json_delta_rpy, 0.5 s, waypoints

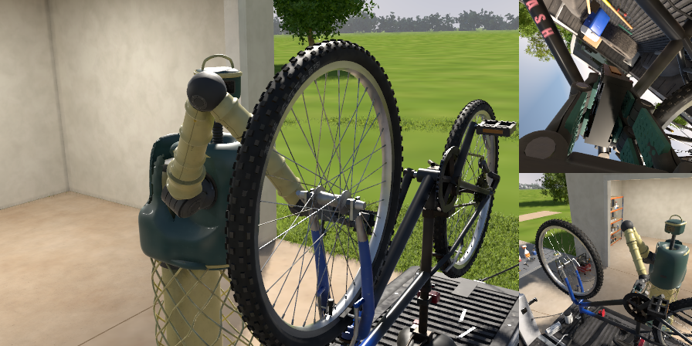R 749 -140 474, 100 -2 -7, 0 95 -31, 26. Camera 1442 -1568 1037, -59 77 -25, 80 60 -2

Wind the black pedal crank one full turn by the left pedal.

{"arm": {"position": {"x": 0.8, "y": -14.6, "z": 12.8}, "rotation": {"roll": 0.1, "pitch": 0.1, "yaw": -0.2}, "grip": 0.14}}
